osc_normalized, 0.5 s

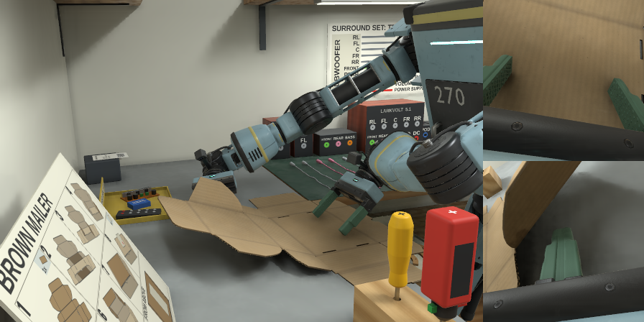R 623 -226 861, 25 94 -24, 94 -30 -19, 0. L 371 -91 840, 75 6 -66, 8 -100 0, 110. Base. Camera 819 807 1230, -25 -94 -24, -96 26 -3

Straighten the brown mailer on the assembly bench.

[0.045, 0.274, 0.002, 0.008, 0.013, -0.009, 1.00, 0.000, 0.000, 0.000, 0.000, 0.000, 0.000, -1.00, 0.000, 0.000, 0.000]
